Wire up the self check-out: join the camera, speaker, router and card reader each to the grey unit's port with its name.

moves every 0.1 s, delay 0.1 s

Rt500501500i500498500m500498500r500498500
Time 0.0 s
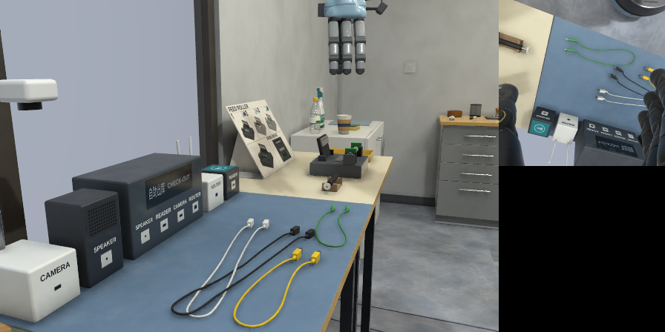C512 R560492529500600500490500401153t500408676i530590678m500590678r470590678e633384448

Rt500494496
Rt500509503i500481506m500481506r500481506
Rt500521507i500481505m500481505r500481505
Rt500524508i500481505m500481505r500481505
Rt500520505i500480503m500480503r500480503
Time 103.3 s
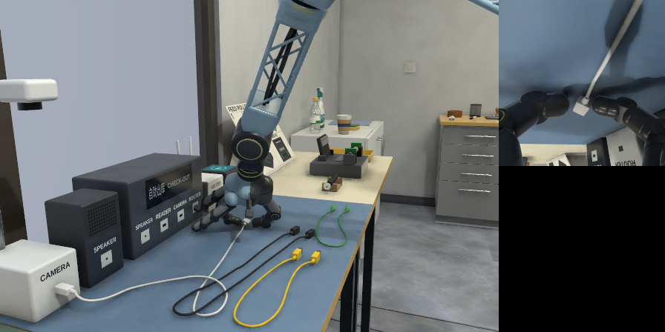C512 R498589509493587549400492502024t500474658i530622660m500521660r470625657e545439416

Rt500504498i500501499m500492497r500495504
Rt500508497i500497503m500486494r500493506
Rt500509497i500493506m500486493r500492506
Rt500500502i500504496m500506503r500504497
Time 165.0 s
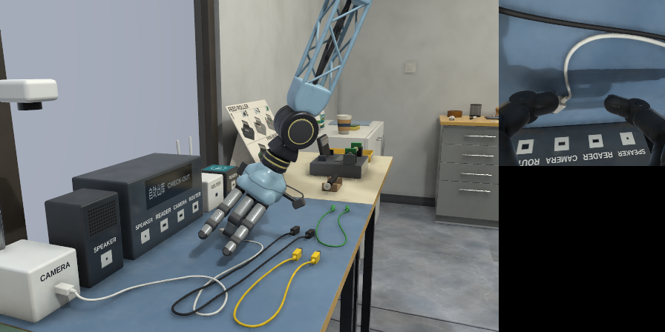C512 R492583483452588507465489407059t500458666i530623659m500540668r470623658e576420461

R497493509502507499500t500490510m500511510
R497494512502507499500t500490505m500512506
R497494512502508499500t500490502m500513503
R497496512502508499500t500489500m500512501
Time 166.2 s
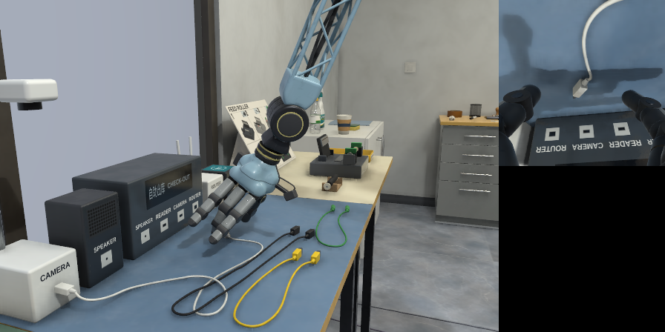C512 R490580490456588519450493414102t500436676i530623659m500562678r470623658e571418450

R502500513503512498500
R503499517503515497500
R504500517503515497500i500502498
R503501514504513498500
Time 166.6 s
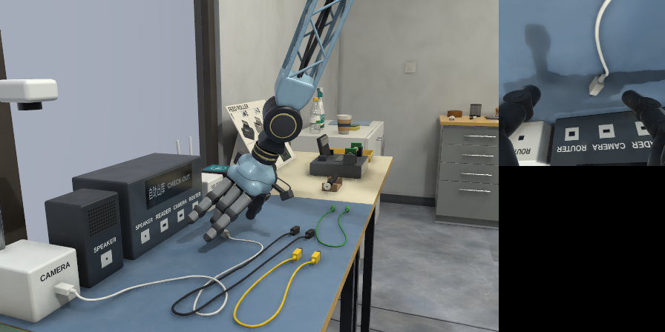C512 R492580497464589529434498425102t500436676i530623659m500562678r470623658e564420439

R503502510503509498500
R502503505502505499500
R503506504i500503497
R503509502
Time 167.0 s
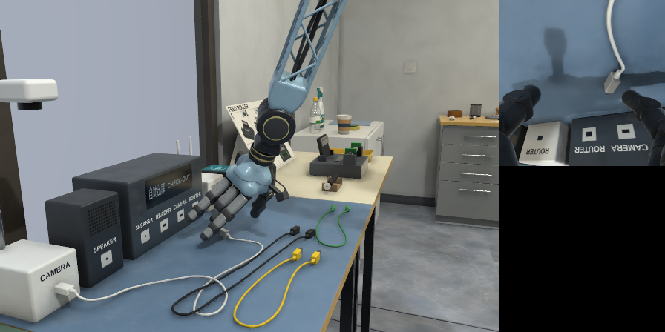C512 R493582500468588535427501431102t500436676i530623659m500562678r470623658e560423433

R502507500
R502504501
R503501502
R504499502
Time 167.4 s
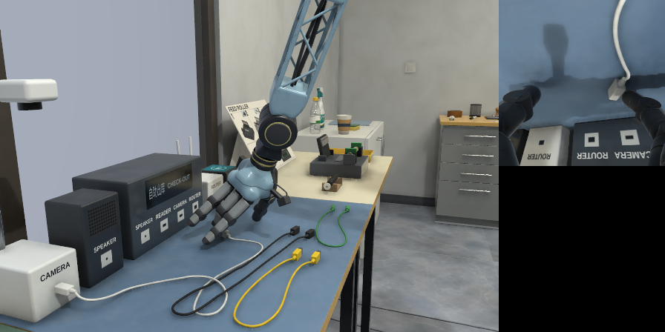C512 R494584500468588535428501431102t500436676i530622659m500562678r470623658e558424433

R504498502
R503497502
R502498502
R503498502
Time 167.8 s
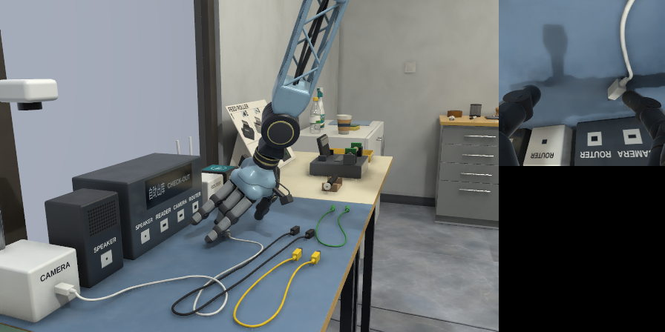C512 R495583501468588535428501431102t500436676i530622659m500562678r470623658e559423434

R503498502
R503498502
R504499502
R504500502
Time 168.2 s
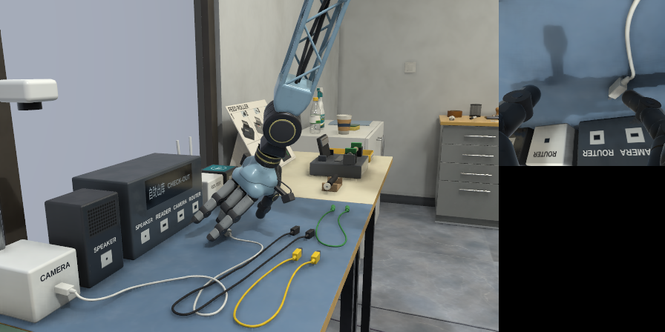C512 R496582502468588535428501431102t500436676i530622659m500562678r470623658e560423434

R504501502
R504501502
R504501502
R503501503
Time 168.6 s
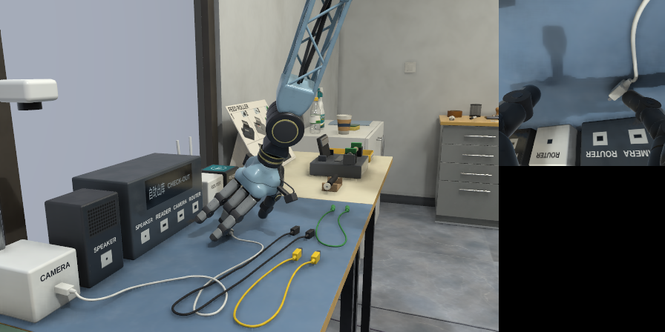C512 R498582503468588535428501431102t500436676i530622659m500562678r470623658e561422435

R503501503
R503501502
hold
R501501501
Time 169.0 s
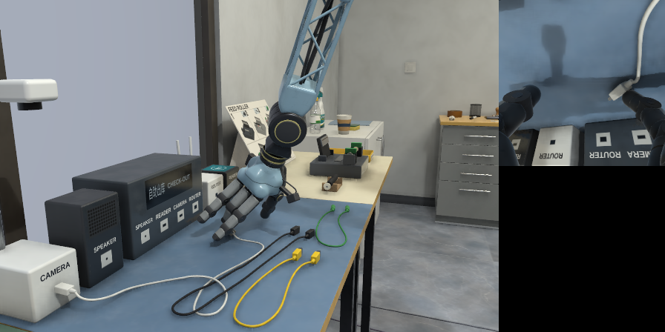C512 R499583504468588535428501431103t500436676i530622659m500562678r470623658e561422436

Rm500499500
hold
hold
hold
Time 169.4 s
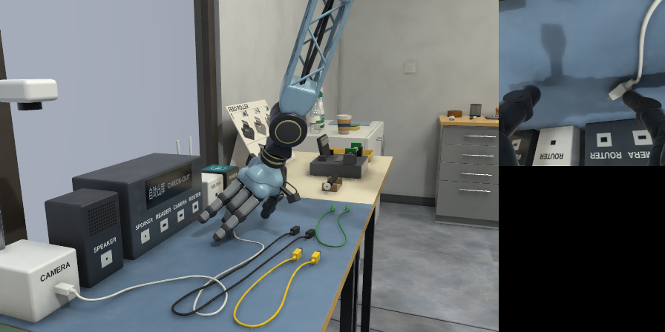C512 R499583504468588535428501431103t500436676i530622659m500562678r470623658e561423436

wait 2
R501500500
hold
R502500500
R502500501
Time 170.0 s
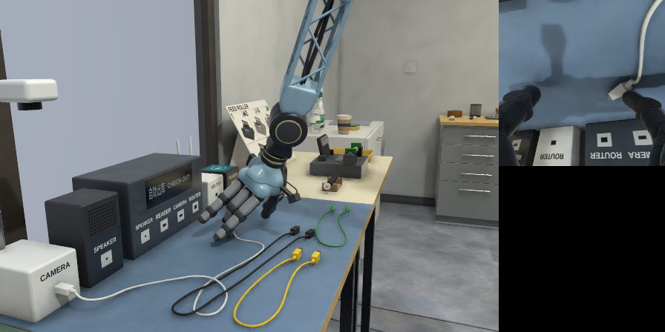C512 R500583504468588535428501431103t500436676i530622659m500562678r470623658e561422436

R503500501
R503500501
R503500501
R503500501
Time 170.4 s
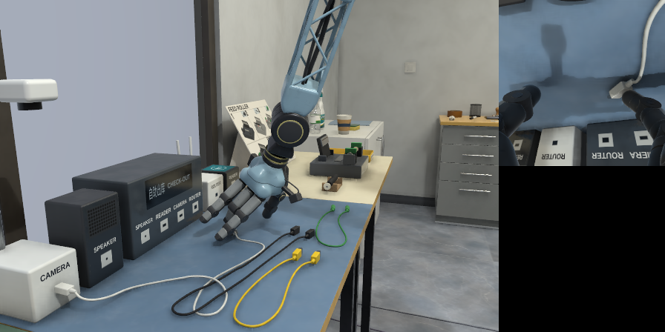C512 R501583504468588535428501431102t500436676i530622659m500562678r470623658e561422436

R503500501
R502500501
R502500501
hold
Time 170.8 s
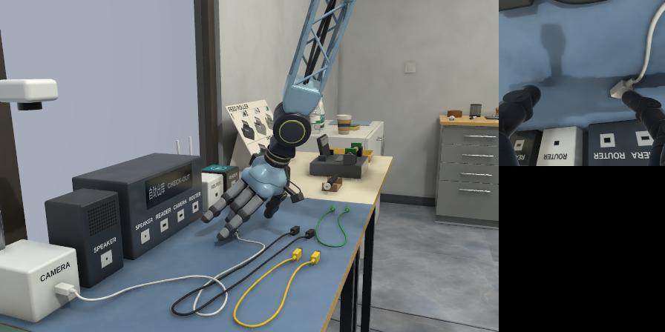C512 R501583505468588535428501431102t500436676i530622659m500562678r470623658e562422437

hold
hold
hold
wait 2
R501500500
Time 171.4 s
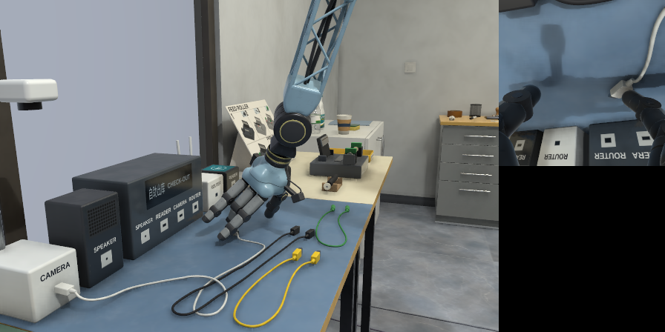C512 R502583505468588535428501431102t500436676i530622659m500562678r470623658e562422437

R501499500
R501498500
R500498501
R500498501
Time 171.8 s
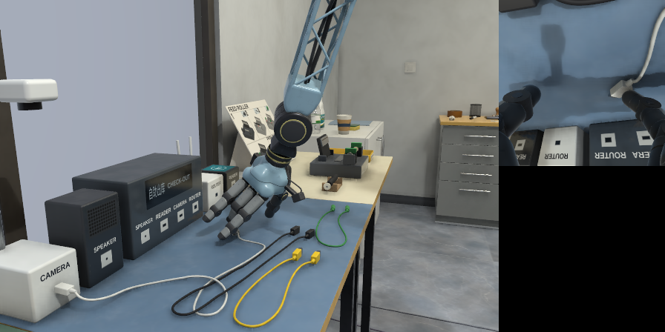C512 R502583505468588535428501431102t500436676i530622659m500562678r470623658e562421437

R500498500
R500498499
R500498499
hold
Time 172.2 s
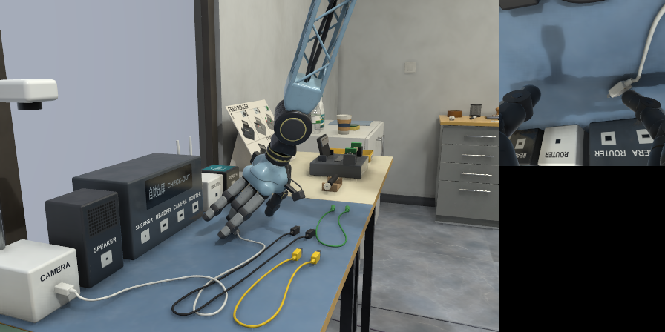C512 R502582505468588535428501431102t500436676i530622659m500561678r470623658e562421437

hold
hold
R500499500t500503500i500502498m500496500
R499497500t500507500m500493500
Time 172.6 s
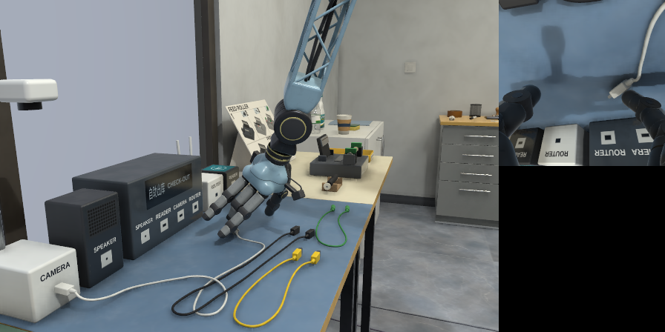C512 R502582505468588535428501431102t500436676i530622659m500561678r470623658e563421437

R497494499t500510500m500490500
R496493499t500510500i500503497m500489500
R495494498t500508500m500489496
R494495497t500506500m500488491
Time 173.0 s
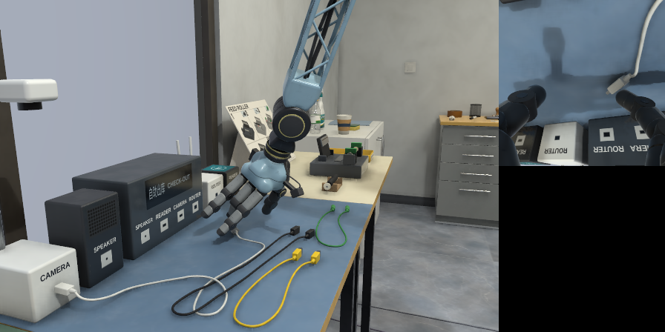C512 R501580505468588535428501431084t500444676i530621660m500552678r470623658e563420436

R493497496500501500500t500506498m500489486
R492499495499503501500t500508493m500490486
R491501494499504501500t500510488m500490491
R490501492499505502500t500511485m500490496
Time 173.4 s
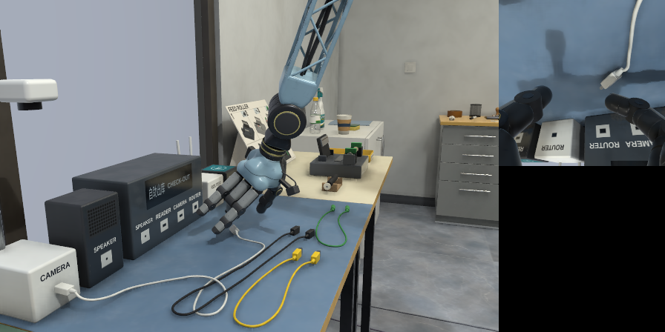C512 R499579503469588535426501432061t500452674i530621661m500536664r470623658e563419435

R490502491498506502500t500511488m500491499
R490503490498508503500t500508492
R490505491498508503500t500506497
R490505489498508503500t500504500
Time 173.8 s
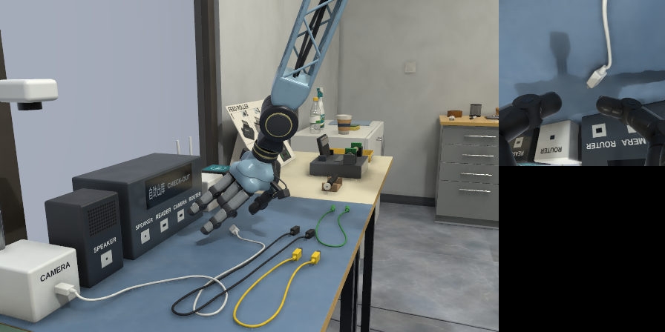C512 R494580499469588536420496440035t500467657i530621661m500525660r470623658e559422430

R492504492498507503500t500504501m500499500
R494503494499505502500t500504501
Rt500504501i500505496
R499501498t500503500
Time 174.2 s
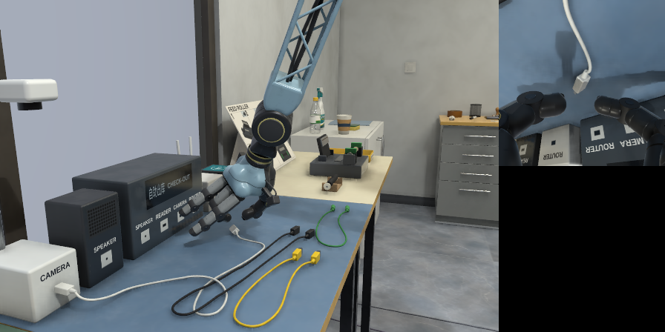C512 R491581496469588536415492448030t500471658i530621660m500524660r470623658e557424426

hold
Ri500501499
hold
hold
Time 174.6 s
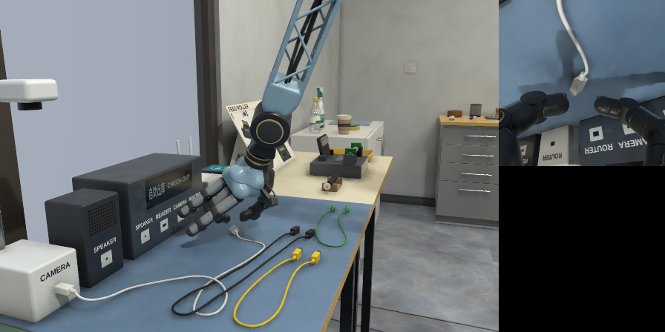C512 R491581496469588536415492447027t500474658i530625657m500524660r470623658e557424426

hold
R501502500
R501504500499499501500
R501506499499497501500
R501507500499496501500
R500507498
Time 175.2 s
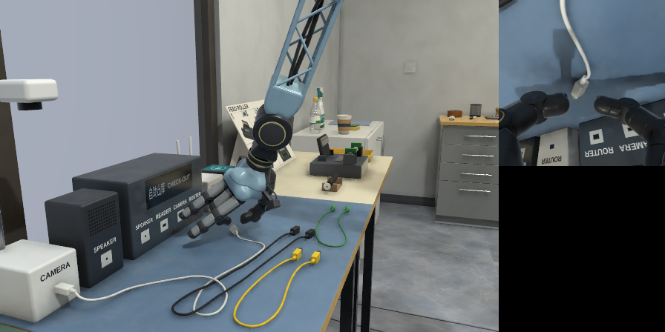C512 R491583496468588535417491446027t500474658i530625657m500524660r470623658e557424428

R501507499500498501500
R500507499
R500506500
R499505501
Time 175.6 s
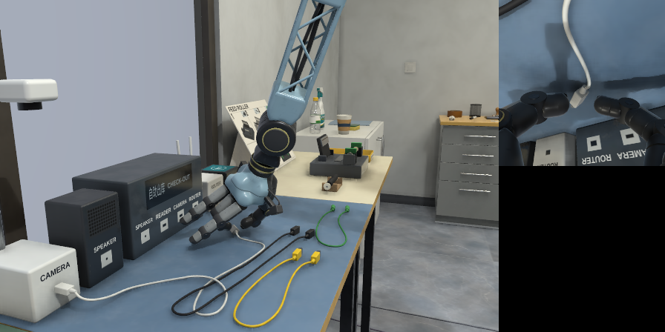C512 R491586495466588534418490443027t500474658i530625657m500524660r470623658e556426430

R500504500
R501502500
hold
R502499501
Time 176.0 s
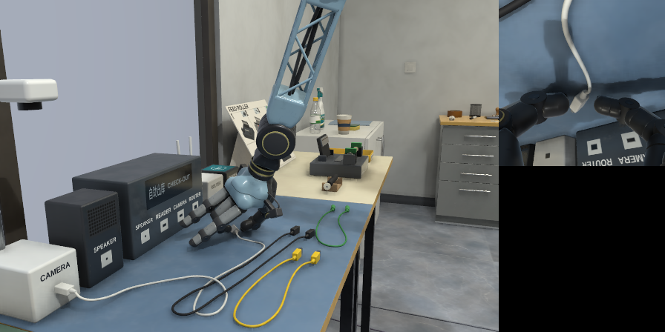C512 R491587495466588534418490443027t500474658i530625657m500524660r470623658e556427430

R502500501
R503500501
R504500501
R505499501
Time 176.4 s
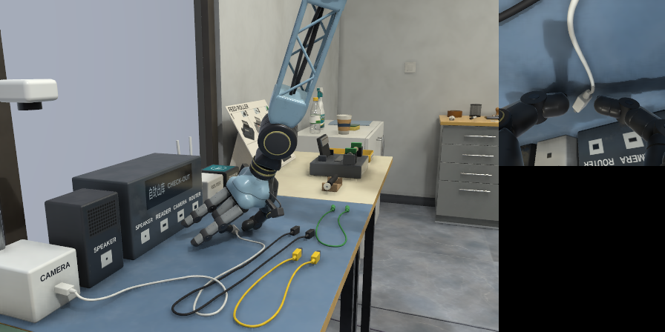C512 R493587496466588534418490443027t500474658i530625657m500524660r470623658e556427430

R505500501
R505500501
R505501502
R505500502
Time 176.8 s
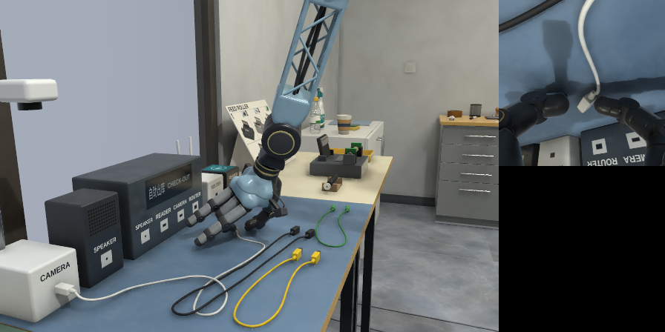C512 R494587496466588534418490443027t500474658i530625657m500524660r470623658e556426431

hold
hold
R500500500
hold
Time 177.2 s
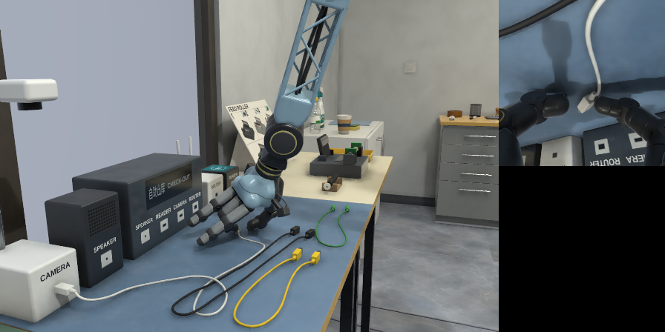C512 R495588497466588534418490443027t500474658i530625657m500524660r470623658e557426431

hold
hold
hold
R499500500500503499500
R498499499500507499500
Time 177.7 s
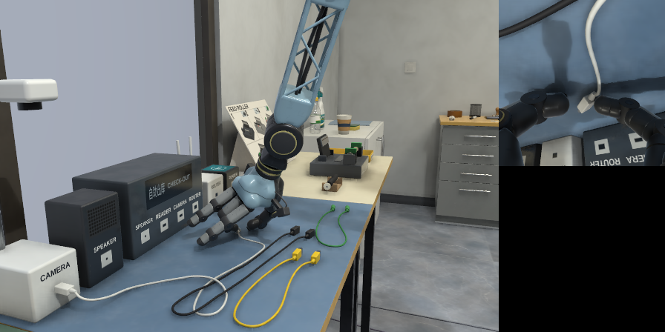C512 R495588497467588534417490445027t500474658i530625657m500524660r470623658e556426431

R496499498500509499500
R496500498501509499500
R496501500501506499500
R496502501
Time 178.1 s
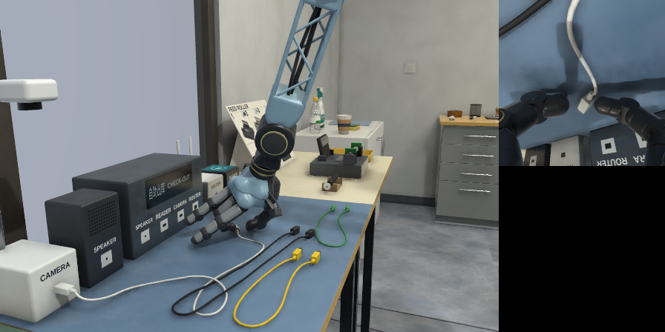C512 R494588496472588538412492454027t500474658i530625657m500524660r470623658e553428424

R498501504500501500500
R499502504
R501501502
R504501501
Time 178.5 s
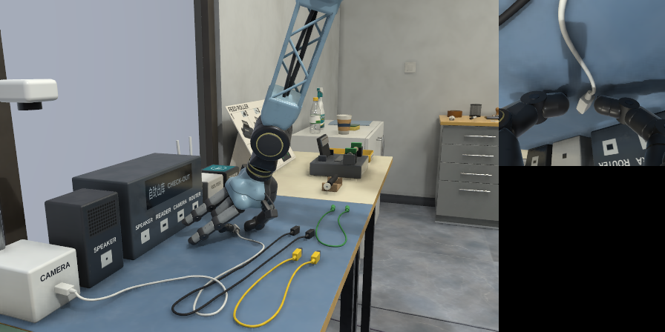C512 R493588498472588538411492455027t500474658i530625657m500524660r470623658e553429425

R505500501
R505500502
R504499502
R504499501
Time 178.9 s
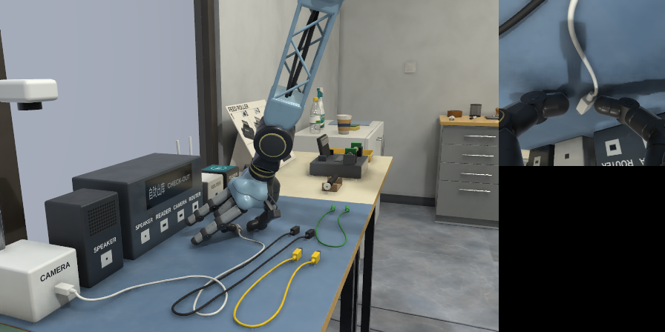C512 R495588498472588538411492455027t500474658i530625657m500524660r470623658e553429425

R504500501
R504500501
R503500502
R503499501
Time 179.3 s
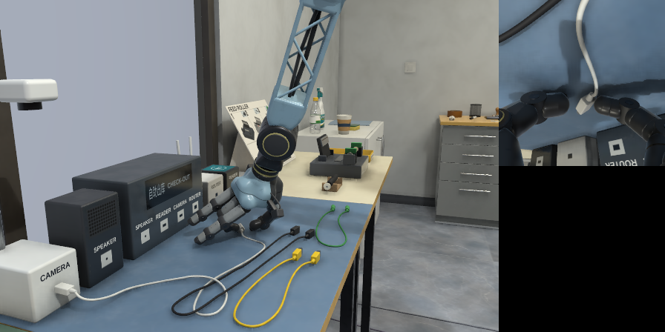C512 R497588499472588538411492455027t500474658i530625657m500524660r470623658e553428425

R502500501
R502500501
hold
hold
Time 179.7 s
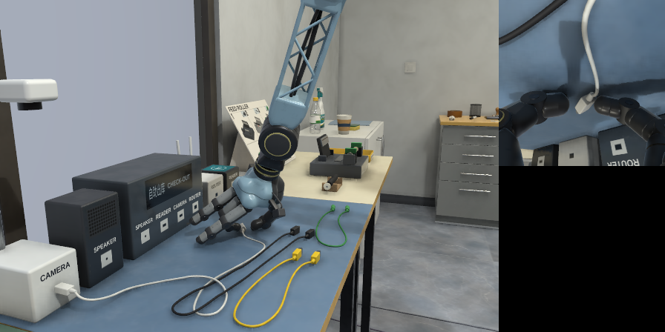C512 R497588499472588538411492455027t500474658i530625657m500524660r470623658e554428426

hold
R499495500t500496500m500504500
R498490499
R498487499
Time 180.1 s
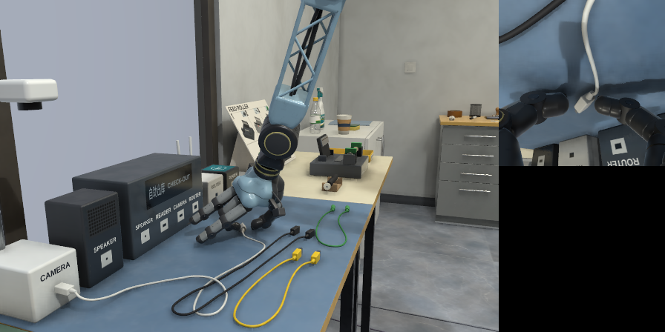C512 R497586499472588538411491455032t500471658i530625657m500527660r470623658e555427426

R498488499
hold
R499497500
hold
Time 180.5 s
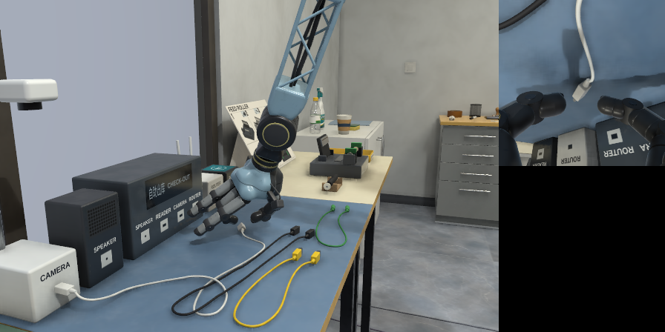C512 R496583499472588538411492455035t500470658i530625657m500528660r470623658e556425425

hold
R500498499500498500500t500498500m500502500
R499497497499495500500t500494500m500506500
R498495495497492499500t500491504m500509504
R497494493496490499500t500489510m500511509
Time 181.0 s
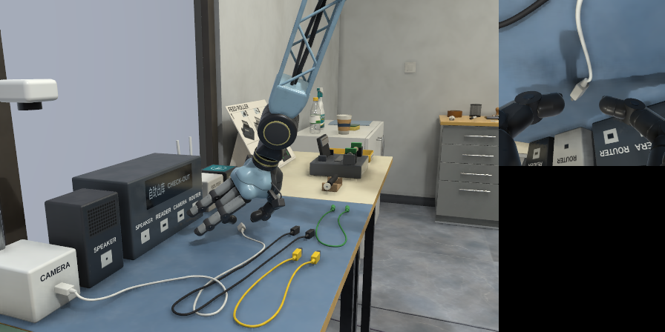C512 R496582497470589535414491450044t500466658i530625657m500533661r470623658e559423429

R496492492496489499500t500489513m500511513
R495492490495487499500t500490514m500510513
R495492490495486498500t500490510m500510509
R496491492495487499500t500490505m500510504
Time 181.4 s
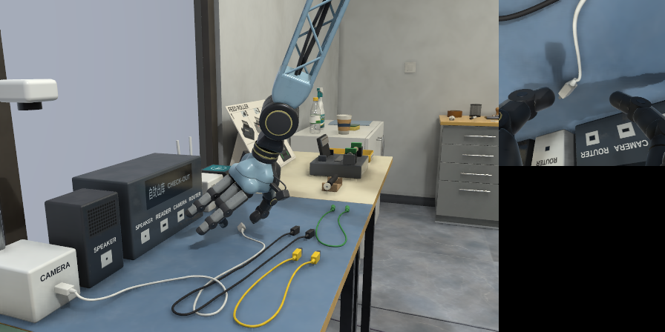C512 R494579494467591525424490436073t500452674i530625657m500548677r470623658e568418443

R496491491495488499500t500489501m500511501
R496492492495488499500t500489499m500511500
R496493495495490499500t500491499
R497495496496493500500
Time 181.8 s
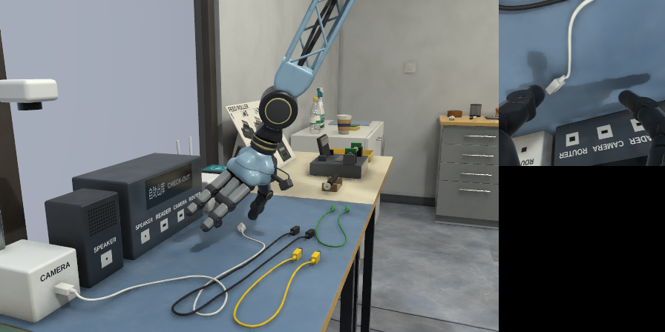C512 R493577490466593516434488426096t500440676i530625657m500559678r470623658e575416454

hold
Rt500499500
hold
hold
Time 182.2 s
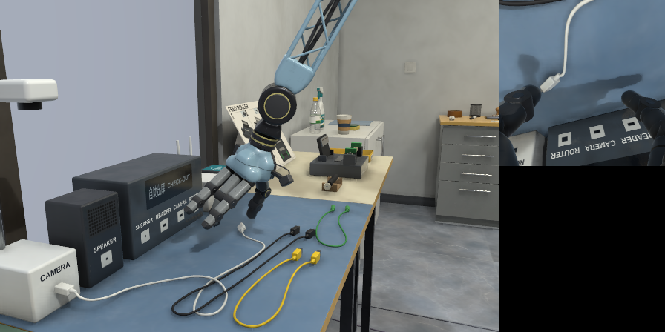C512 R492576490465593512437487424101t500437675i530625657m500561678r470623658e580417461

hold
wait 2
R500502500
R500505500
R500508500
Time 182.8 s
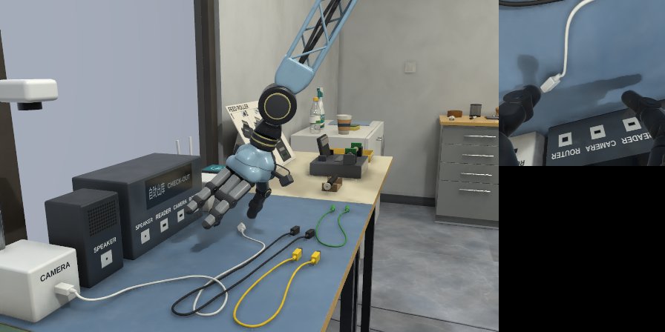C512 R492576490465593512437486424101t500437676i530625657m500561678r470623658e579417462

R500510500
R500511499
R500510499
R499508499
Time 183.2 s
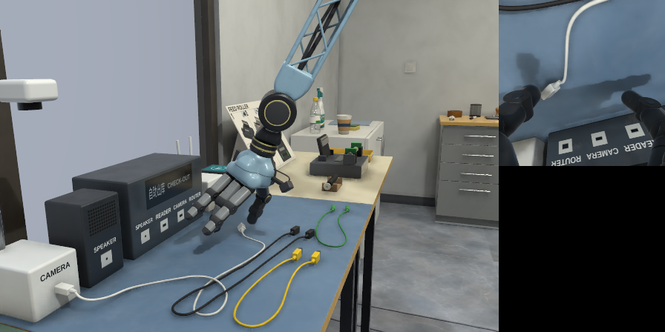C512 R492580489465593512437486424101t500437676i530625657m500561678r470623658e577420462

R499506500
R498504500
R498501500
R497500500
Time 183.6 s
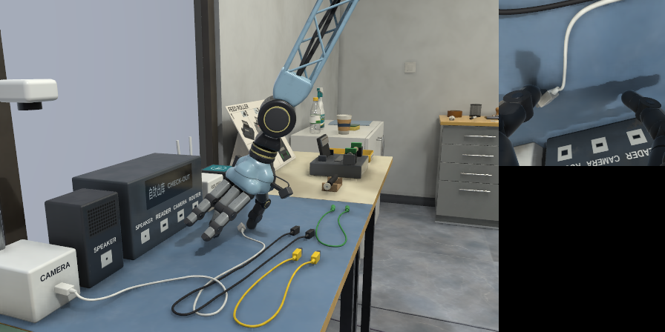C512 R491583489465593512437486424101t500437676i530625657m500561678r470623658e575421462

R497500500
R496500499
R497499499
R497498499
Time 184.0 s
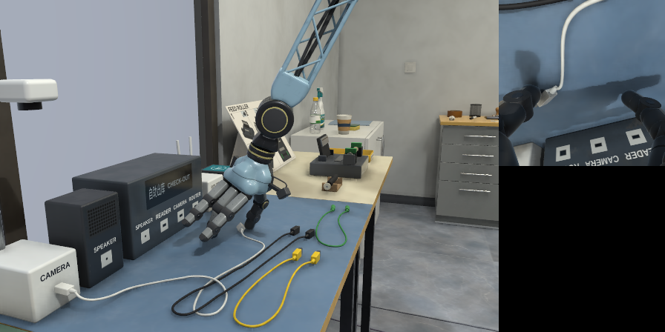C512 R490583489465593512437486424101t500437676i530625657m500561678r470623658e575422462

R497498499
R497498499
R497499499
hold
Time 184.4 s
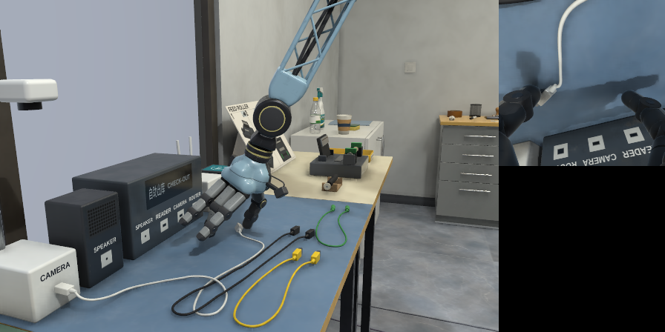C512 R489582489465593512437486424101t500437676i530625657m500561678r470623658e575422461

R498500500
hold
hold
hold
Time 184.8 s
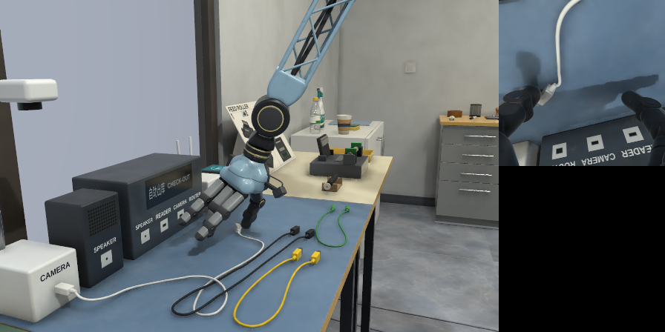C512 R488582489465593512437486424101t500437676i530625657m500561678r470623658e574422461

R499499499
hold
R498500499
R497500499
